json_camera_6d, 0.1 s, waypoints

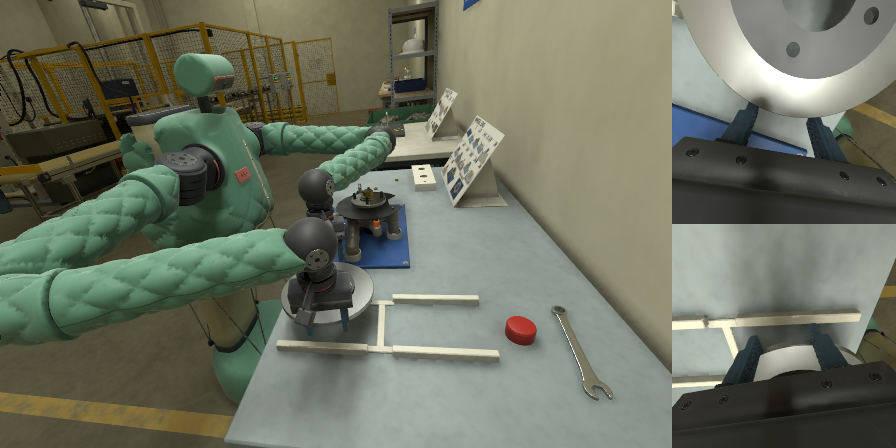R -17 204 605, 11 82 56, -99 12 2, 60. L -22 104 807, 13 93 34, -99 12 5, 61. Base. Camera 535, -12 -88 -45
{"right": {"position": [-0.017, 0.204, 0.605], "rotation": [0.046, 0.559, -0.828, -0.993, 0.119, 0.025], "gripper": 0.060}, "left": {"position": [-0.022, 0.104, 0.807], "rotation": [-0.002, 0.348, -0.938, -0.992, 0.117, 0.045], "gripper": 0.061}, "base": [0.000, 0.000, 0.000]}

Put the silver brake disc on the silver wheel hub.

{"right": {"position": [-0.013, 0.160, 0.615], "rotation": [0.062, 0.584, -0.809, -0.992, 0.129, 0.016], "gripper": 0.061}, "left": {"position": [-0.019, 0.067, 0.800], "rotation": [0.003, 0.315, -0.949, -0.992, 0.120, 0.036], "gripper": 0.060}, "base": [0.000, 0.000, 0.000]}
